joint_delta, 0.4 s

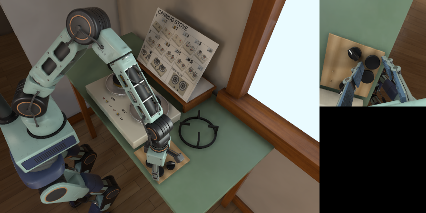R joints 28 40 -34 110 33 40 -27, 293 -380 40, 0 0 -100, -82 -57 0, 56. Torso joints 355. Base. Camera 28 -707 895, 42 51 -75, 78 -62 1

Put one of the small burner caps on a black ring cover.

R503500505504505491495449 B500500500
